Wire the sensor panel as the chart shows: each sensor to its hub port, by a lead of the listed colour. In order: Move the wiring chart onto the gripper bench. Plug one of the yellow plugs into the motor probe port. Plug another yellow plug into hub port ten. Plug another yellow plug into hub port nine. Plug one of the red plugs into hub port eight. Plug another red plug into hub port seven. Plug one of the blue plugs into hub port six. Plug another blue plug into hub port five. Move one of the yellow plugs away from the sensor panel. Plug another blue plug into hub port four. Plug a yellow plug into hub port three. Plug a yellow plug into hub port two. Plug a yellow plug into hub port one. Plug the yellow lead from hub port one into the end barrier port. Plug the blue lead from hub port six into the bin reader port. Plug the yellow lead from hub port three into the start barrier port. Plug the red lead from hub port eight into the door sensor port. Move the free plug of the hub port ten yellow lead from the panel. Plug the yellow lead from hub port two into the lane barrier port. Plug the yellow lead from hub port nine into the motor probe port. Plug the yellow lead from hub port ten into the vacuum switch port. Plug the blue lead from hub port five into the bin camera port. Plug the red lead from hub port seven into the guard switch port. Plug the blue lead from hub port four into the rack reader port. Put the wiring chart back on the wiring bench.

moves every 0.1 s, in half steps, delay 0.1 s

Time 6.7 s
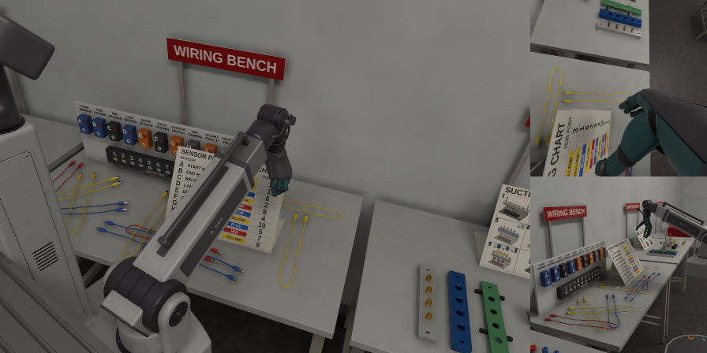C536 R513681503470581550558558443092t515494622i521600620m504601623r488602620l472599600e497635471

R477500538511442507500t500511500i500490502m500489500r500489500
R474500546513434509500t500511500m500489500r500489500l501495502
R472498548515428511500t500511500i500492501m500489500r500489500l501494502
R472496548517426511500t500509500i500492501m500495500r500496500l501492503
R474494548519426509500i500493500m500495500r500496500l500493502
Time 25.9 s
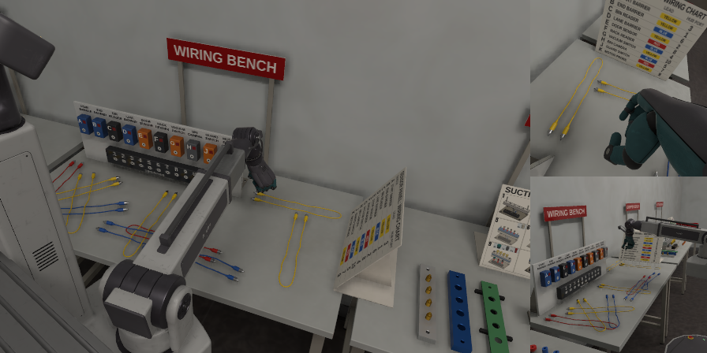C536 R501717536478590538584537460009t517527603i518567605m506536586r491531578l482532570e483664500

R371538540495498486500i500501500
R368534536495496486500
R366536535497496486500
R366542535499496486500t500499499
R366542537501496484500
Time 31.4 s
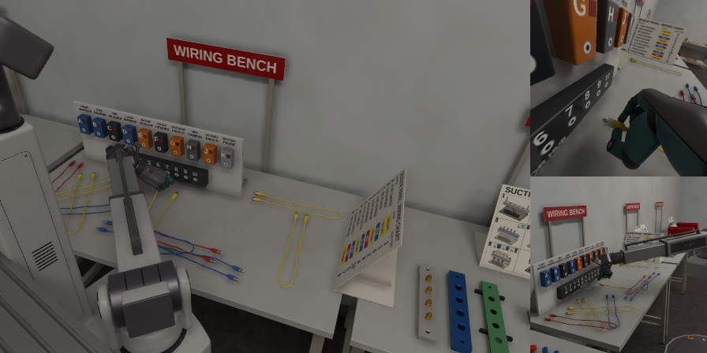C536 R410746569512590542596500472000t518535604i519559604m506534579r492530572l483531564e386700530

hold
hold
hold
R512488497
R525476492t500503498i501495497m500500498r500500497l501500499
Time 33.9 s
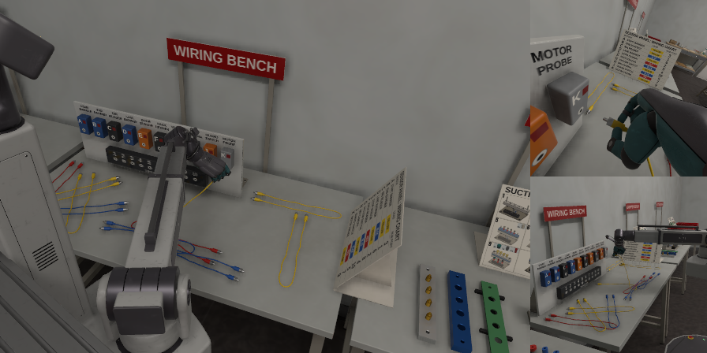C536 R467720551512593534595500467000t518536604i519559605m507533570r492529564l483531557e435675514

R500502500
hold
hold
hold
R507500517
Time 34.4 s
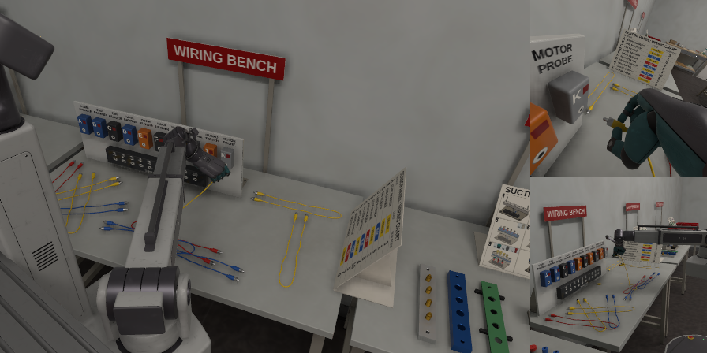C536 R466720551512593534595500467000t518536604i519559605m507533570r492529564l483531557e435676514

R511502533
R513502539
R513500537
R510498527
R507498515
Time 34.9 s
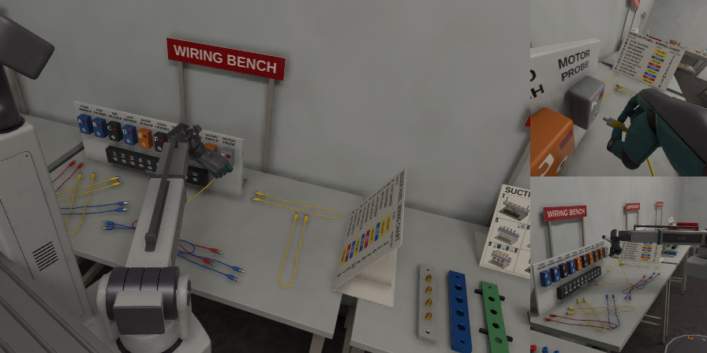C536 R468720558512593534594500467000t518536604i519559605m507533570r492529564l483531557e436676522

R507498508
R506500506
R504498506
R504498506
hold
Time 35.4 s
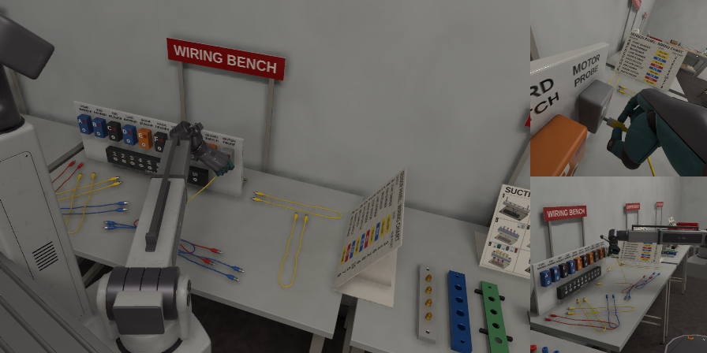C536 R469720561512593534595500467000t518536604i519559605m507533570r492529564l483531557e437676524

hold
Rt499504497i501493496
hold
Rt499503498i501494497
hold
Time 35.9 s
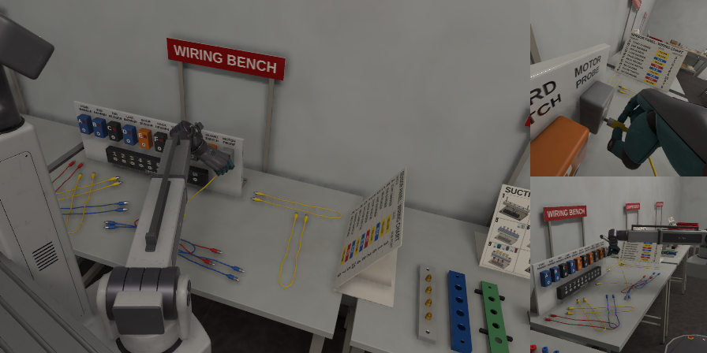C536 R469720561512593534595500467000t518536604i519559605m507532570r492529564l483531557e437675525

hold
Ri501494496
hold
hold
hold
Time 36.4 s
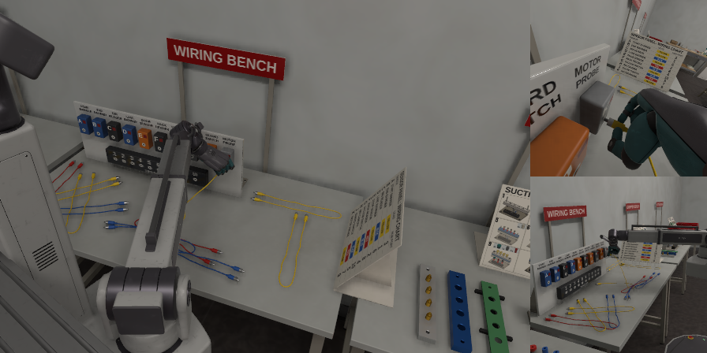C536 R469720561512593534595500467000t518536604i519559604m507532570r492529564l483531557e437675525

R502500502t500505496i502492495m500500501
R504500504t500506496i502491495
R505502508t500507495i502490494
R505502512t501509494i502489493
R505500514t501511493i502487492
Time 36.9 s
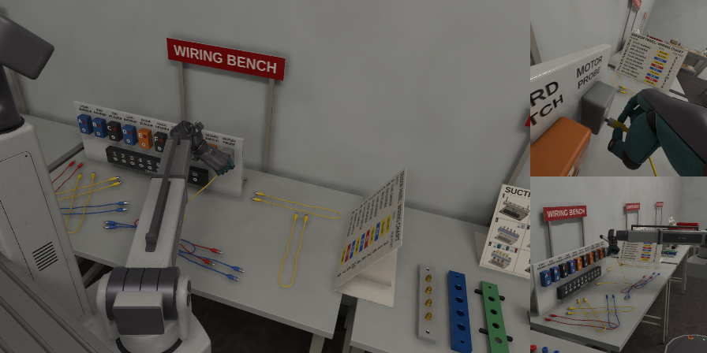C536 R469720562512593534594500467000t517536604i519559604m507532570r492529564l483531557e437676525

R505500516t502512492i503486491
R505500516t503514491i502485490m500500499
R507500515t504516490i502484490
R507502513
R505502510
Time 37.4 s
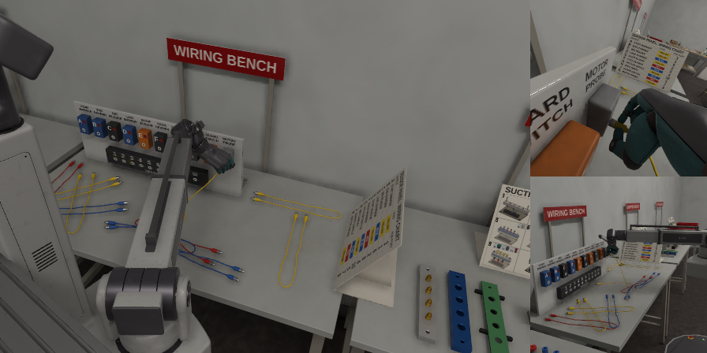C536 R470720564512593534594500467000t516537604i519558603m507532570r492529564l483531557e438675528

hold
hold
R502502504
R500502500
R500502498
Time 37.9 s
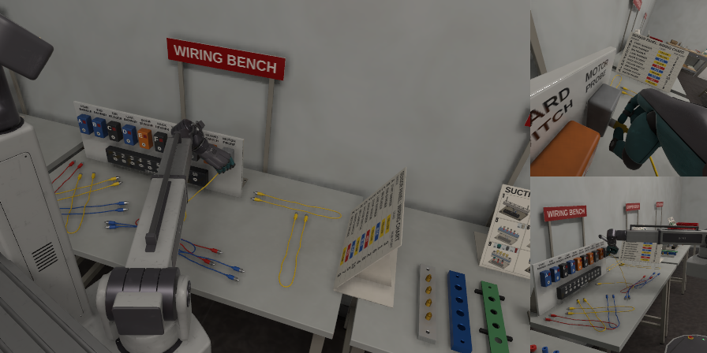C536 R470720564512593535594500467000t516537604i519558603m507532570r492529564l483531557e438675528

R500502498t503512491i503488493
Rt501505497i501496498r500500499l501500500
R502500500t499500500i500501500r500501500l500501500
Rt499499500r499500500l500500501
Rt499498500r499500500l500500501
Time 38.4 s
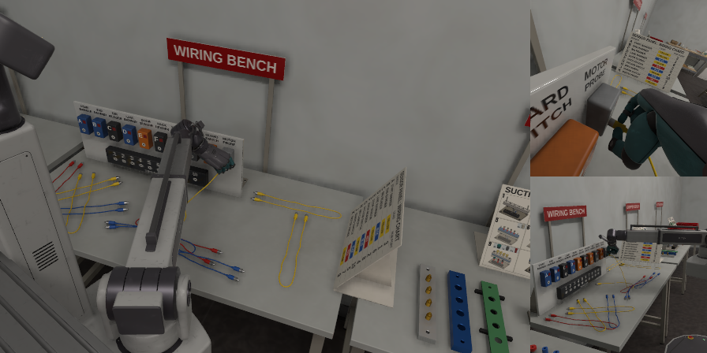C536 R470720564512593534595500467000t517536605i519559604m507532570r493529564l483531557e438675527

Rt500498500i500501500r500499500
Rt500497499i500502500l501500500
Rt500493501i499507501m500500504r500500503l500500502
Rt500493501i498510502m500501507r499501506l501499506
Rt501495501i499507502m500502509l500500505
Rt500498499i499503501m500502509r499502509l500501508
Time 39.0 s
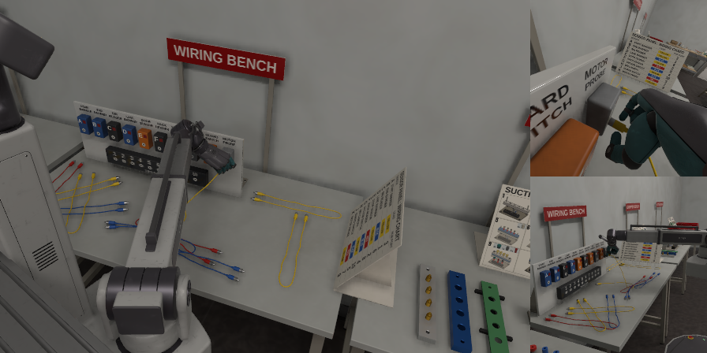C536 R470720564512593534595500467007t517528605i518568605m507533574r492529569l483531561e438675527

Rt501500499i500499500m500503509
Rm500501503r500502506
R502500500m500501503l500501502
Rm499501503l500501504
R502500498
R502498494
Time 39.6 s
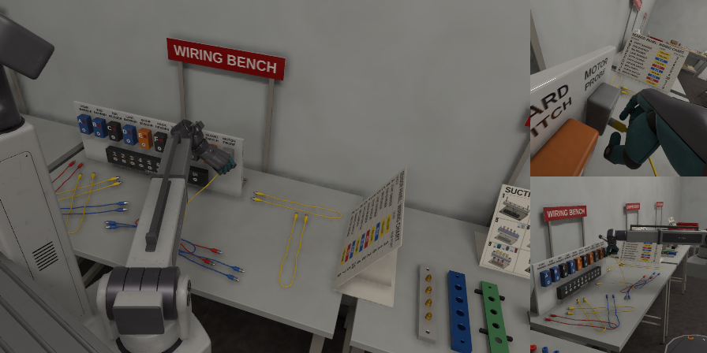C536 R470720563512593534595500467009t518527604i517568606m507535584r491531578l482532568e438675527

R499490486m500501502
R494482478
R491474467m500500501
R491466459498498502500
R499464462494490506500
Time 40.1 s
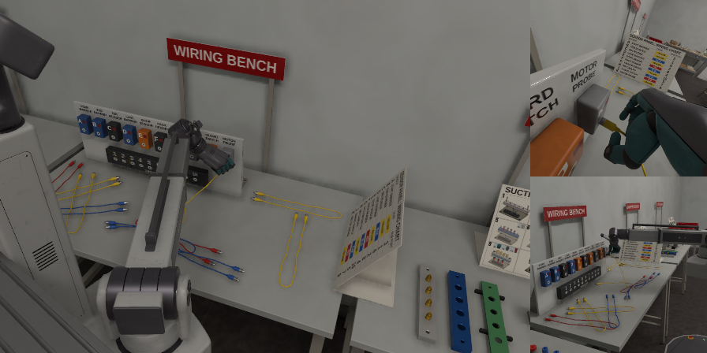C536 R468717559512593534595500467010t518528604i518568606m506536587r491531578l482532570e436673522

R512468473491478509500
R538478499483460515500
R560490521475442520500
R573500532473432518500
R573510532475426514500
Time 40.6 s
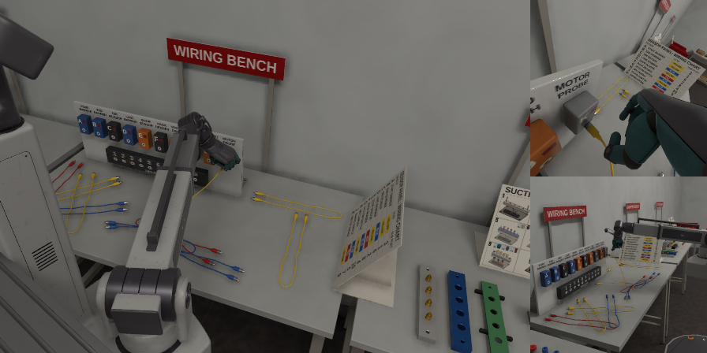C536 R473710555493597523600508495010t518527604i518568605m506536587r491531578l482532570e448663516

R571528531479424510500
R569548531483424507500
R567572531488422503500
R565590531496422502500
R560594525511428507500
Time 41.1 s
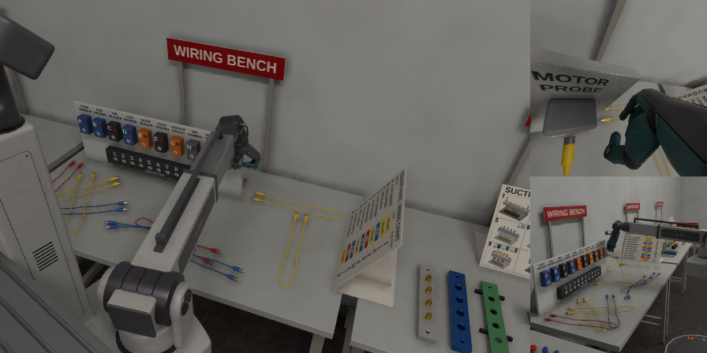C536 R491720562480598493579520558010t518527604i518568605m506536587r491531578l482532570e475668523

R562586517523434514500
R565574505532446522500
R568562495536462525500
R559548489534478525500
R547536488530488524500
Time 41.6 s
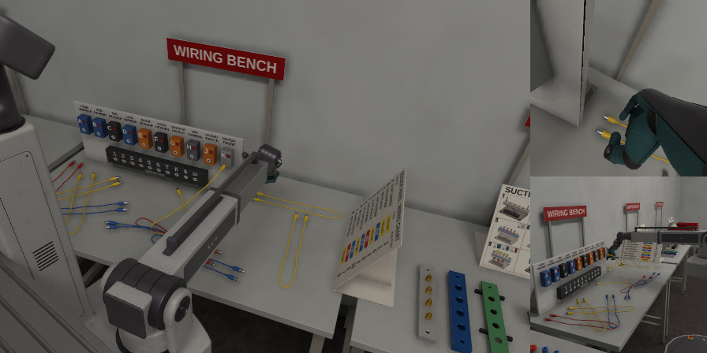C536 R506741566470595499534512593010t518527604i518568605m506536587r491531578l482532570e505689517

R533526491521494516500
R524520494513498511500
R512512497506500506500
R506504500
hold
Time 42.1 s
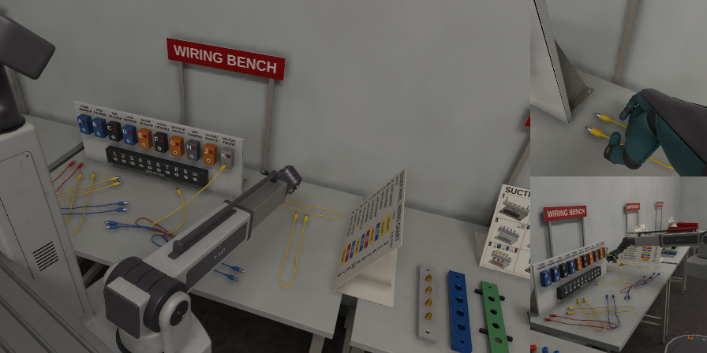C536 R514747565458590512527500596010t518527604i518568605m506536587r491531578l482532570e518700510

hold
R488512503
R475526508500502502500
R463540513500504502500
R461548515500504500500
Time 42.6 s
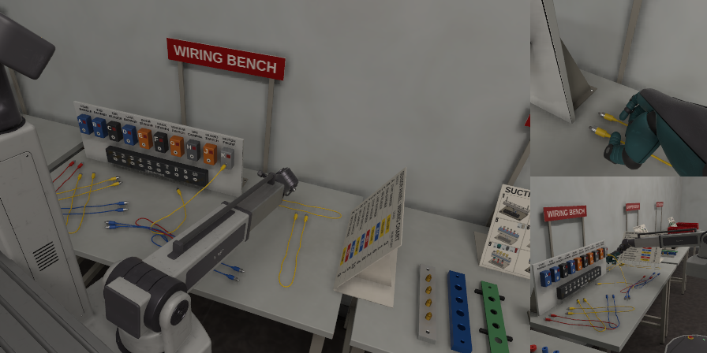C536 R510751566457589513528500596010t518527604i518568605m506536587r491531578l482532570e516703511

R469548510
R482544505500502500500
R492532503
R498522500
R502510500
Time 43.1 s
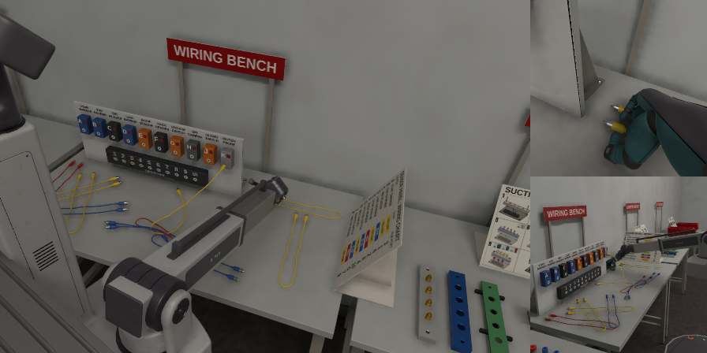C536 R504762568458590513530500595009t518527604i518568605m506536587r491531578l482532570e509713512

hold
hold
Rt500504500i500497500
Rt500505500i500496500
Ri500496500
Ri500496500
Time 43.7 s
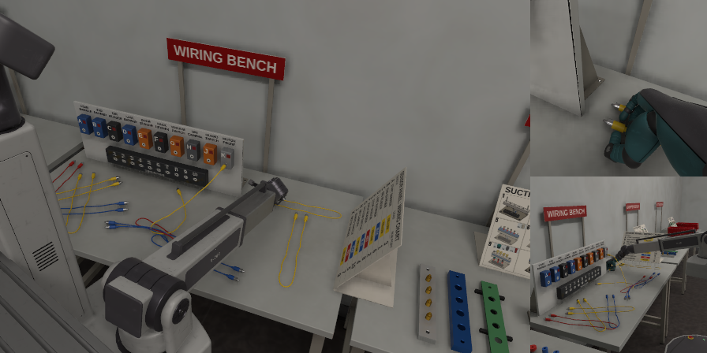C536 R504762569458590514530500595006t518530604i518565604m506536587r491531578l482532570e509713513

Rt499502500i500496500
Ri500496500
Rt499502500i500496499
R502500500t500503500i501495499
R502496502t499500499i500499499
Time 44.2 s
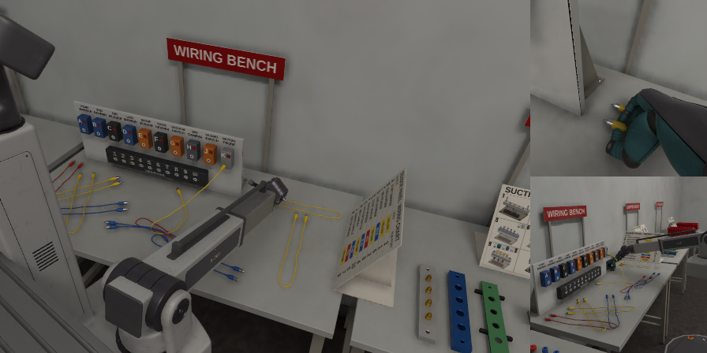C536 R504762568458590513530500595000t518533604i519560604m506536587r491531578l482532570e509713513

R502490502t500502498i501497498m500499497r500499497l501499498
R502480502m500498496r500499496l501499496
R504470500t500502499i500498499m500498496r500499496
R502460500m500498496r500499496l501499497
R500450500t500501500m501499496r500499496l501500497
